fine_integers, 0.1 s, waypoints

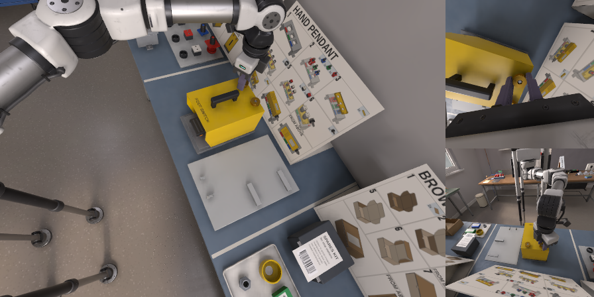R 894 144 150, 1 0 -100, 83 56 0, 27. Base. Camera 586 -208 652, 28 32 -91, 90 -41 14
89362,14362,15030,14764,27635,14,2722,0,0,0

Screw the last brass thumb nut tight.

89317,14340,15044,16154,26849,-28,0,-20,-4,0
